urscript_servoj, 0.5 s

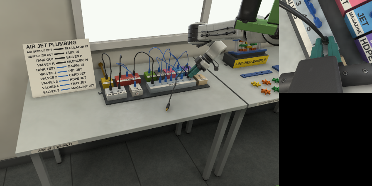R joints 23 70 107 70 -47 -94 -135, 684 -383 69, 53 32 -78, 51 -86 0, 15. Torso joints 544. Base. Camera 419 825 755, 37 -73 -57, -88 -47 2
servoj([0.4098, 1.2145, 1.8618, 1.2190, -0.8167, -1.6478, -2.3481])
rq_move(215)
set_torso([0.544])
set_base([0.000, 0.000, 0.0000])

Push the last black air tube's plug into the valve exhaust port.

servoj([0.4171, 1.1905, 1.8645, 1.1870, -0.7997, -1.6234, -2.3433])
rq_move(255)
set_base([0.000, 0.000, -0.0003])
